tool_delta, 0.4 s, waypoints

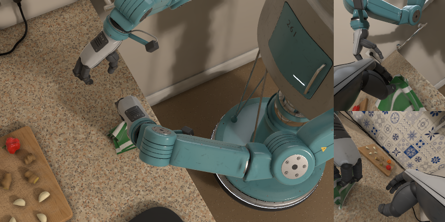R -117 1061 617, 0 100 0, -88 0 -47, 42, tips 15 18 124, 21 75 125, 4 75 125. L -41 1108 521, -13 97 21, 49 25 -83, 0, tips 16 -41 122, 21 -56 124, 4 -56 123. Camera 2094, 4 90 44, 100 -4 0

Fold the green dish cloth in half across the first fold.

R500500500500500500501t500501500m500501500 L499472483518501500499t501492497i499505498m500502499
